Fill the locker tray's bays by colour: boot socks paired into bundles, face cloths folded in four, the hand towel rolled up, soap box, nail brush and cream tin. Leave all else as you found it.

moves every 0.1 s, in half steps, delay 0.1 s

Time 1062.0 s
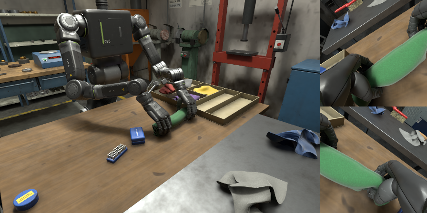C525 R507616440511599513577500437022t516532623i521568625m504569624r487567622l472569609e406578467 L533618470488599489434500575044t515483625i521424625m504424625r487423622l473421609e503580569

Rt499492501i500502500m500502501r500504499l500504500 Lt502476494i500512498m500507498
Rt499492501i500503500r500504499l500505500 Lt503469491i500516497m500509498r500503500l500503500
Rt500493501i500502500 Lt502479494r500504500l500503500
Rt500497500 Lt500492498i500508499r500505500l500504500
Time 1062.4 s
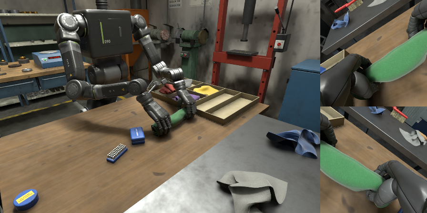C525 R507616440510599513577500437032t515524624i521571625m504571625r487571621l472573609e406578467 L533618470488599489434500575015t517462620i521433624m504431624r487429622l472428609e503580569

Rt500499500 Lt500499500i499506499m500503500r500506500l500505500
Lt499502501i499504499l500505500
Lt499503502i500503500m500502501r500504499
Lt499504502i500502500m500500501
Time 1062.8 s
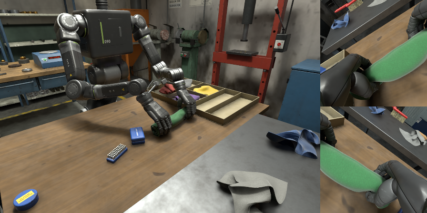C525 R507616440511599513577500437034t515522624i521571625m504571625r487571621l472574609e406578467 L533618470488599489434500575017t516465622i521434624m504433624r487435622l472434609e503580569

Li500501500r500503500l500502500
Lt500502500i500501500m500501500r500503500l500502500
Lt500501500
Lt500502500
hold
Ri500501500r500498500l500498500 Li500501500m500499500
Rt500506499i500498500m500498499r500495500l500495500 Lt499502500i500499500m500498500r500497500l500497500
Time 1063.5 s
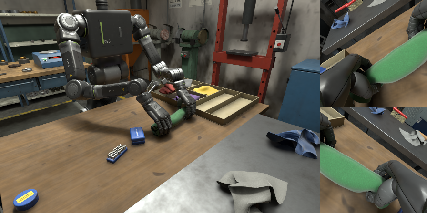C525 R507616440511599513577500437034t515522624i521571625m504571625r487571621l472574609e406578467 L533618470488599489434500575022t516471623i521434625m504434625r487438622l472436609e503580569

Rt501512498i500495499m500497499l500495500 Lt499504501i500497500m500497500r500494500l500493500
Rt501516497i500492499m500495499 L499496503t499505501i500497500m500497500r500492500l500492500
Rr500498500l500497500
Rt500506499m500497500r500497500l500497500 Lt500504500i500499500
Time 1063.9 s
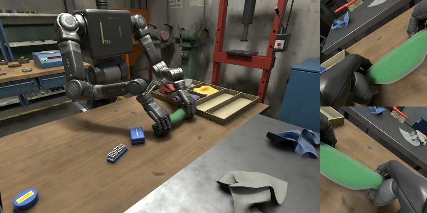C525 R507616440511599513577500437022t516531623i521568624m504569625r487567621l472569609e406578467 L533618470488599489434500575027t515473624i521431625m504432625r487433622l472430609e503580569

R498496501t500502500m500497500r500496500l500496500 Lt500498500r500503500l500503500
R498494501t500501500i500498500 L500494500t501492499i500503500m500501500r500506500l500506500
R498490501t500499500r500497500l500498500 L500490500499500498500t501487498i500505499m500502500
R498482501498500497500t500499500i500499500m500499500l500498500 L502482499498500497500t501487497i500506499m500503500
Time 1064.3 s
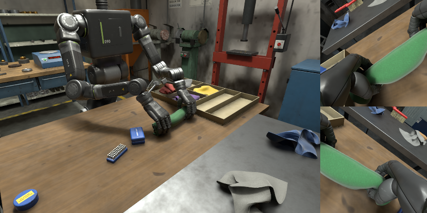C525 R507616440510599513577500437018t516533623i521566625m504566625r487564621l472565609e406578467 L533618470488599489434500575028t515474624i521431625m504431625r487433622l472431609e503580569

R498476501495500496500t499498500r500498500 L502478499497500495500t500493498r500502500
R498474501495500496500 L503472498495500496500t500498500i500502500l500501500
R500472500495500496500t500499500i500500501 L503472498495500496500t500501501r500502500l500502500
R503470498497500495500 L504470495495500496500t500502501i500501500
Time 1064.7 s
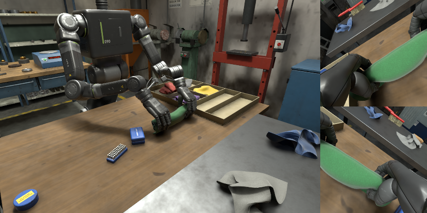C525 R507611440513599510577496437021t515529623i521566625m504565625r487562622l472563609e405578467 L534613470491599486434504575019t515467623i521433625m504433625r487436622l472434609e503579570

R503468498496500493500t500499501 L504466495494500494500r500502500l500502500
R502466496494500494500 L506464494494500494500
R502462496493500493500i500500499 L507464493494500494500
R504460495495500492500t500501500i500499499r500499500l500499500 L509460492493500493500t500501500
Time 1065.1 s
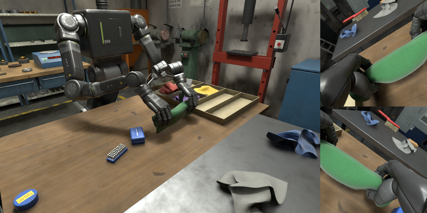C525 R508605439517598506577491437023t515528624i521567626m504565625r487561622l472563609e405578466 L536607468494598483434510575021t515469624i521433625m504433625r487438622l472436609e504579569

R504460495495500492500 L510458493491500494500
R504458495493500493500 L510456493491500494500e514492500
R503462498494500494500r500499500 L508464495494500494500
R502480499 L503480498
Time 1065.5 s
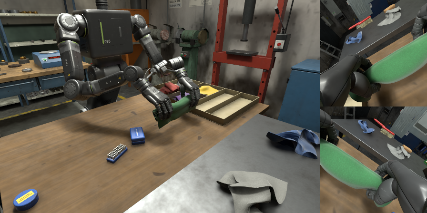C525 R509598438522597502576484437023t515528624i521566625m504565625r487561622l472562609e405578465 L538599466498597478435516574022t515471624i521434625m504434625r487438622l472436609e506578569

R500492500 L501492502
hold
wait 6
B500504500
B500514500
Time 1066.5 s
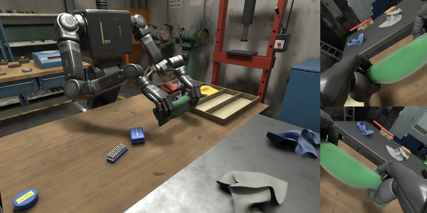C525 R509595437523597501576483437023t515528624i521566625m504565625r487560622l472562609e405577464 L539597466500597477435518574022t515471624i521434625m504434625r487438622l472436609e507577569

B500527500
B500540500
B500549500
B500555500
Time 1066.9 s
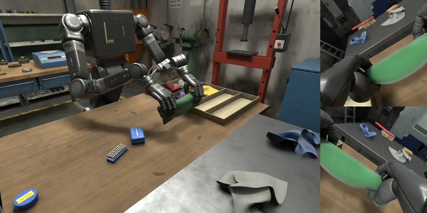C525 R514595442524597502576483437023t515528624i521566625m504565625r487560622l472562609e413577472 L543597470500597477435518574022t515471624i521434625m504434625r487438622l472436609e514577577

B500558500
B500558500
B500552501
B500544501
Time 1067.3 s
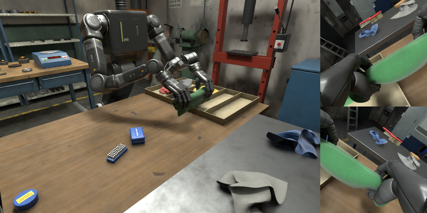C525 R533595462523597501576483437023t515528624i521566625m504565625r487560622l472562609e429577489 L563597491500597477435518574022t515471624i521434625m504434625r487438622l472436609e531577593

B500533500
B500521500
hold
hold
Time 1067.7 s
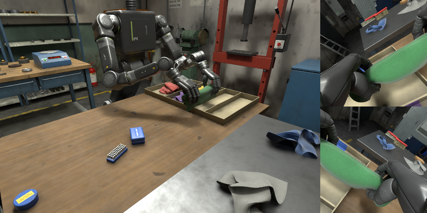C525 R544595473523597501576483438023t515528624i521566625m504565625r487560622l472562609e439577500 L574597502499597476435518574022t515471624i521434625m504434625r487438622l472436609e541577604

B500500500
B500502500
B500504500
B500505500
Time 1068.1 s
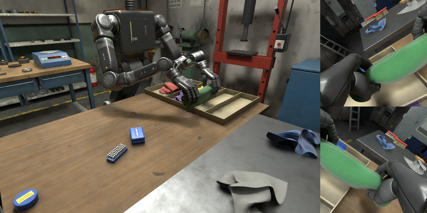C525 R543595472523597502576483438023t515528624i521566625m504565625r487560622l472562609e440577500 L573597501500597477435518574022t515471624i521434625m504434625r487438622l472436609e542577605

B500506500
B500506500
B500507500
B500507500
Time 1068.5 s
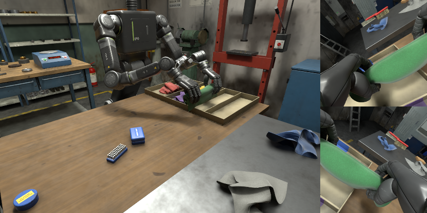C525 R546595475523597502576483438023t515528624i521566625m504565625r487560622l472562609e442577502 L575597503500597477435518574022t515471624i521434625m504434625r487438622l472436609e543577606

B500508500
B500509500
B500510500
B500510500
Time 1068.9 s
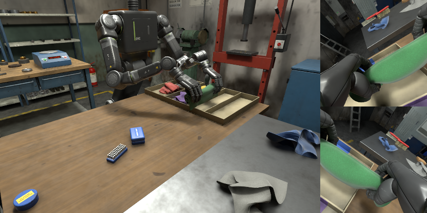C525 R548595477523597502576483438023t515528624i521566625m504565625r487560622l472562609e444577504 L577597505500597477435518574022t515471624i521434625m504434625r487438622l472436609e546577609

B500510500
B500510500
B500511500
B500511500
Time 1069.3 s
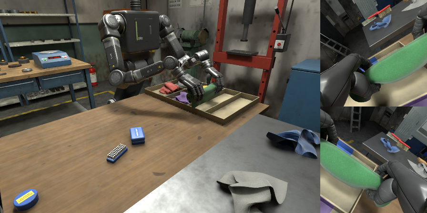C525 R551595480523597502576483438023t515528624i521566625m504565625r487560622l472562609e447577507 L580597509500597477435518574022t515471624i521434625m504434625r487438622l472436609e549577612

B500511500
B500511500
B500511500
B500511500
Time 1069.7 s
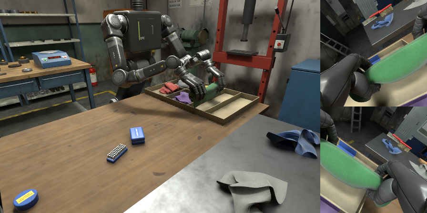C525 R554595484523597502576483438023t515528624i521566625m504565625r487560622l472562609e450577511 L584597512500597477435518574022t515471624i521434625m504434625r487438622l472436609e552577615

B500510500
B500510500
B500509500
B500509500
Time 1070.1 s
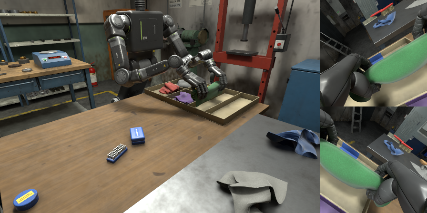C525 R558595487523597502576483438023t515528624i521566625m504565625r487560622l472562609e453577514 L587597516500597477435518574022t515471624i521434625m504434625r487438622l472436609e555577618

B500509500
B500508500
B500507500
B500506500
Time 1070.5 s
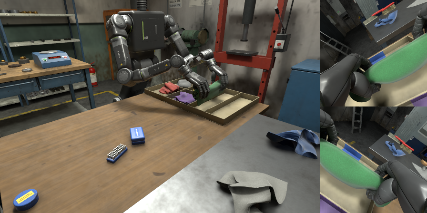C525 R560595490523597502576483438023t515528624i521566625m504565625r487560622l472562609e456577517 L590597518500597477435518574022t515471624i521434625m504434625r487438622l472436609e558577621

B500506500
B500505500
B500504500
B500503500
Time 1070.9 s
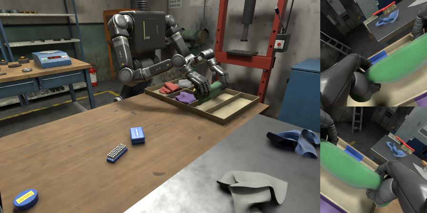C525 R562595491523597502576483438023t515528624i521566625m504565625r487560622l472562609e458577518 L591597520500597477435518574022t515471624i521434625m504434625r487438622l472436609e560577623

hold
hold
hold
hold
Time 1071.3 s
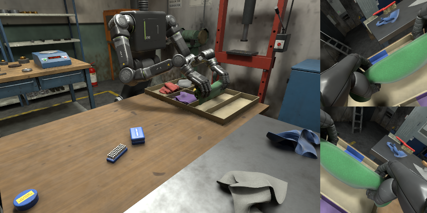C525 R563595492523597501576483438023t515528624i521566625m504565625r487560622l472562609e458577519 L592597521500597477435518574022t515471624i521434625m504434625r487438622l472436609e560577624

hold
hold
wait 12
R513502516500502500500 L511502514500502500500
R525506531501504502500e523498506 L525506527501504502500
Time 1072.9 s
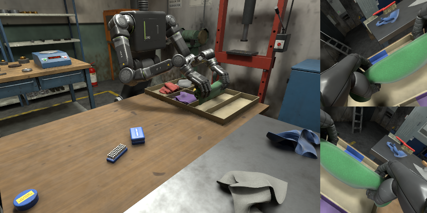C525 R562595492523597502576483438023t515528624i521566625m504565625r487560622l472562609e458577519 L592597520500597477435518574022t515471624i521434625m504434625r487438622l472436609e560577623

R532508539501506502500e528492499 L532508534502504503500
R531510537501506502500e523488492 L533510533504504502500
R526512533501504502500e522488493 L529510529503504501500
R522514526503504501500e523492502 L525512524501504502500
